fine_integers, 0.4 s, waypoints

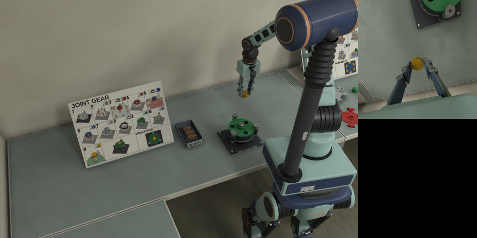R 522 99 126, 2 0 -100, -20 98 -1, 37. Base. Camera -816 629 1224, 73 -11 -67, -16 -99 -2
52234,9886,12573,-3125,31028,-97,3658,0,0,0

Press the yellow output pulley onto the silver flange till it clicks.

38807,14882,14329,-2981,31187,-55,2587,-3,1,0
